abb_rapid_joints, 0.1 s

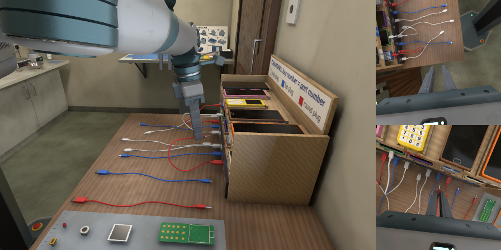R joints 88 33 -101 99 -103 75 -108, 656 -161 100, 16 -1 -99, -6 -100 0, 8. L joints 84 46 -79 100 96 -90 -51, 605 228 209, -5 -20 -98, -96 26 0, 24. Torso joints 754. Camera 524 -717 416, 16 88 -45, 98 -18 0
T_ROB_R: MoveAbsJ [87.7,33.1,-100.8,98.6,-102.9,75.3,-108.4], vmax, fine, tool0;
T_ROB_R: g_MoveTo 8.0;
T_ROB_L: MoveAbsJ [83.9,46.5,-78.6,100.3,96.4,-90.0,-51.4], vmax, fine, tool0;
T_ROB_L: g_MoveTo 23.9;
Set_torso [753.6];

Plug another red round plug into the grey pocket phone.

T_ROB_R: MoveAbsJ [87.5,31.5,-101.0,92.7,-102.1,75.5,-103.6], vmax, fine, tool0;
T_ROB_R: g_MoveTo 0.0;
T_ROB_L: MoveAbsJ [84.0,46.5,-78.5,100.3,96.5,-90.1,-51.4], vmax, fine, tool0;
Set_torso [752.5];
